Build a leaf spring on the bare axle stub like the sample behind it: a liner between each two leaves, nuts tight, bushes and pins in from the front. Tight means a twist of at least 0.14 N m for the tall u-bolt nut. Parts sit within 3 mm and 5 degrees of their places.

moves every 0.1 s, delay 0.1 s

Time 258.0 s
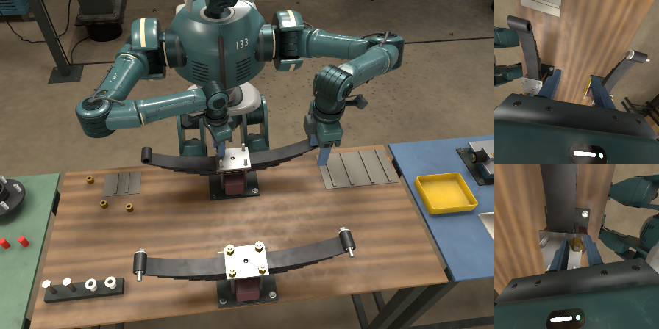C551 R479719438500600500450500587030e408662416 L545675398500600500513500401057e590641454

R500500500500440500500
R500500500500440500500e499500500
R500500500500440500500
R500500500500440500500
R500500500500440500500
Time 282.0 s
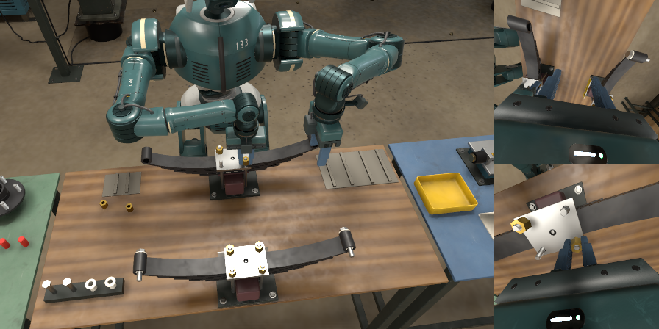C551 R500719426500600499600500494018e426665414 L545675398500600500513500401057e590641454

R501503500501559500500
R501503500501559500500
R501503500501555500500
R501503500501536500500
R501503500501514500514
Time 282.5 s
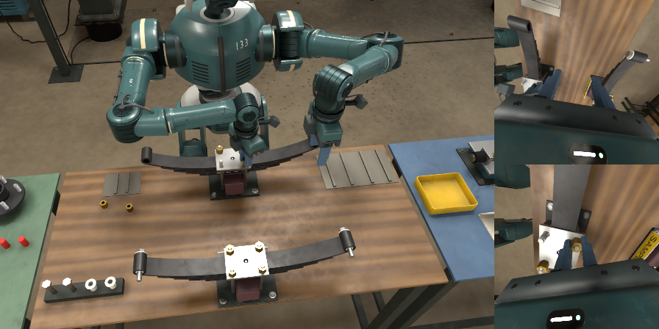C551 R500719425500600499549500413018e426665414 L545675398500600500513500401057e590641454

R501503500501503500512
hold
R500500500500500500500
R500499500500496500500
R499498500500476500500
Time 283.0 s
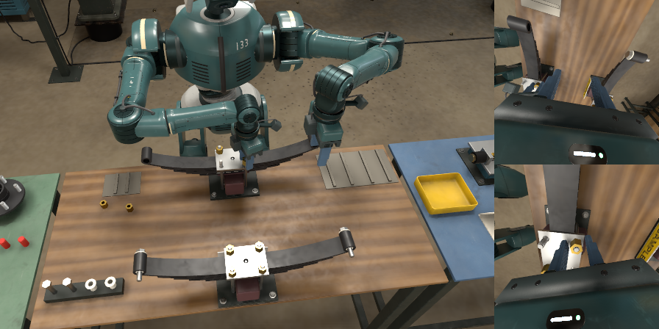C551 R500719425500600500544500410031e427666414 L545675398500600500513500401057e590641454

R499498500500454500500
R499498499500442499500
R499499499500440499500
R499500500500440500500
R500500501500440500500
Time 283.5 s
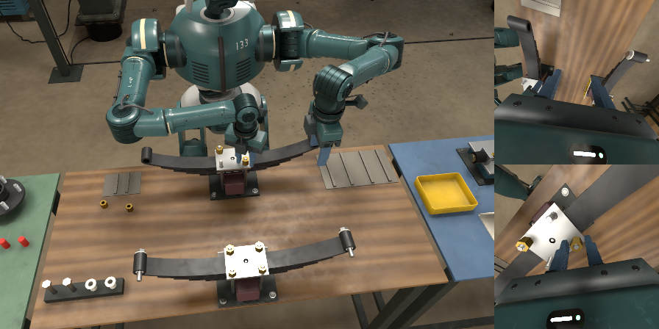C551 R500719425500600500597500476030e426665414 L545675398500600500513500401057e590641454

R501500500500439500500
R500500500500440499500
R500501500500440499500
R500500500500440500500
R500500500500440500500
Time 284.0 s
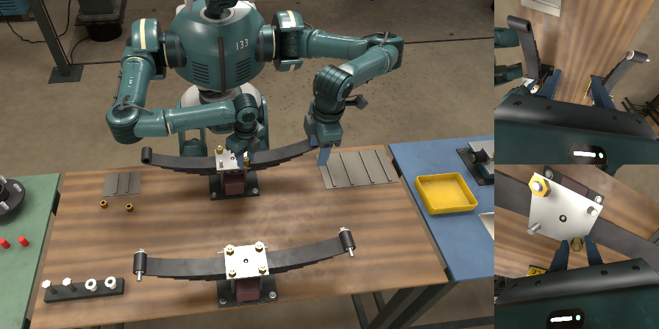C551 R500719425500600500566500575030e426666414 L545675398500600500513500401057e590641454

R500500500500440500500
R500500500500440499500
R500500500500439499500
R500500500500439499500
R500500500500440500500
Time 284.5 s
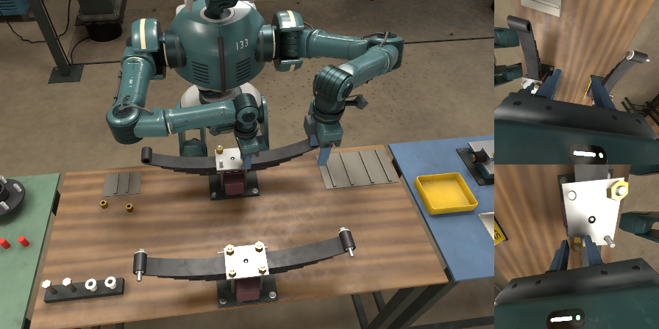C551 R500719425500600500463500593030e426666414 L545675398500600500513500401057e590641454

R500500500500440500500
R500500500500440500500
R500500500500440500500
R500500500500440500500
R500500500500440500500
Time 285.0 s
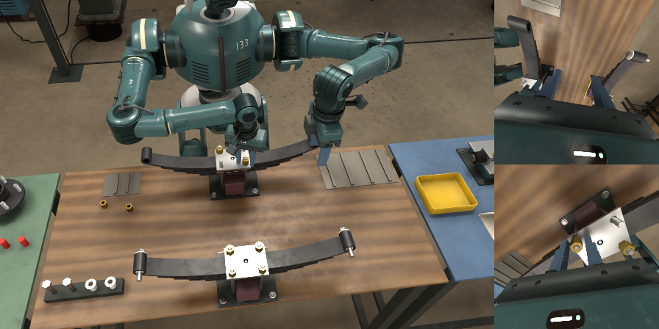C551 R500719425500600500401500511030e426666414 L545675398500600500513500401057e590641454

R500500500500440499500
R500500500500440499500
R500500500500444500470
R500500500500464500500
R500500500500486500500
